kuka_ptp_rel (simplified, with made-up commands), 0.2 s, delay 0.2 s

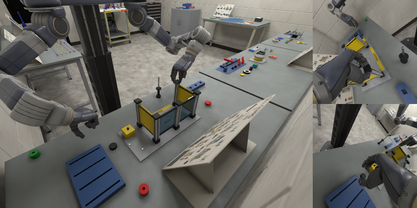R joints 62 66 -84 78 102 -99 -101, 410 -273 132, 0 0 -100, -49 87 0, 38, tips 15 20 124, 24 74 126, 6 73 125, -10 40 66, -22 39 60. L joints 61 53 -65 94 88 -98 -63, 424 220 183, 0 -1 -100, -2 100 -1, 21, tips 15 -29 124, 24 -65 125, 7 -65 124, -10 -42 56, -22 -42 51. Torso joints 630. Base. Camera 875 -306 568, -60 50 -63, 64 77 0

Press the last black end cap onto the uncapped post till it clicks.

L: PTP_REL {A1 0.08, A2 -0.67, A3 -0.45, A4 -0.29, A5 -0.68, A6 0.39, A7 -0.61}
L: GRIP(6.3)
